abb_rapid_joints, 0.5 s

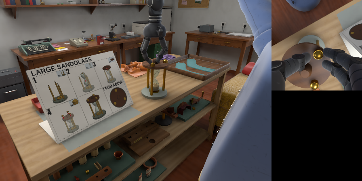R joints 140 34 -112 120 -76 38 116, 602 -132 230, 0 0 -100, 56 83 0, 24, tips 0 -24 177, 15 23 178, -15 23 178. Torso joints 439. Base. Camera 24 578 493, 63 -64 -44, -71 -70 -1
MoveAbsJ [139.9,33.8,-112.4,120.0,-76.1,38.5,116.4], vmax, fine, tool0;
g_MoveTo 24.1;
Set_thumb [0.0,-23.9,176.9];
Set_index [15.2,22.5,178.0];
Set_middle [-15.2,22.9,178.3];
Set_torso [439.2];
Set_base [0.0,0.0,0.0];

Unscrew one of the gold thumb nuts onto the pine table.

MoveAbsJ [142.3,32.9,-115.4,120.4,-73.0,39.4,162.5], vmax, fine, tool0;
g_MoveTo 23.7;
Set_thumb [0.0,-23.9,177.0];
Set_index [15.2,23.0,178.2];
Set_middle [-15.2,22.7,178.4];
Set_base [0.0,0.1,0.0];
